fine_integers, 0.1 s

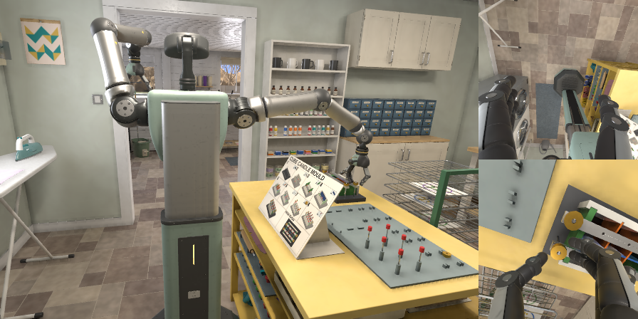R 83 -874 948, 2 1 -100, 90 44 2, 34, tips 0 -26 145, 23 25 147, 0 25 147, -23 103 129. L 507 225 1362, 0 0 -100, 0 -100 0, 126, tips 0 76 145, 23 -74 147, 0 -74 147, -23 -74 147. Base. Camera -1130 69 1432, 93 -24 -26, -24 -97 3
8260,-87405,94798,16588,26581,310,3351,0,-2633,14492,2303,2480,14693,0,2489,14656,-2303,10271,12912,50748,22483,136174,-31400,15,-9,12610,0,7574,14486,2303,-7408,14653,0,-7408,14653,-2303,-7408,14653,0,0,0

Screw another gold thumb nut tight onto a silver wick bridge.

8608,-87196,94730,9417,29863,358,3375,0,-2627,14487,2303,2455,14704,0,2415,14647,-2303,10181,12986,50773,22469,136164,-31402,12,10,12610,0,7574,14486,2303,-7408,14653,0,-7408,14653,-2303,-7408,14653,-10,2,-1
